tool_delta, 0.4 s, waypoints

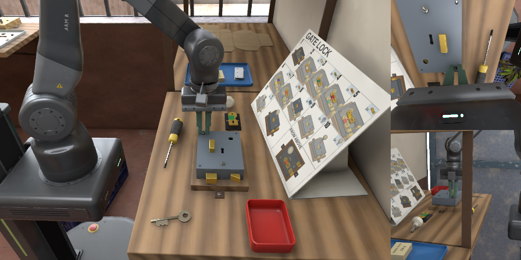R 17 464 622, 0 100 0, -100 0 -1, 9. Camera 537, -1 60 80, 100 1 0

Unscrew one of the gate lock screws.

R500500501500500390491
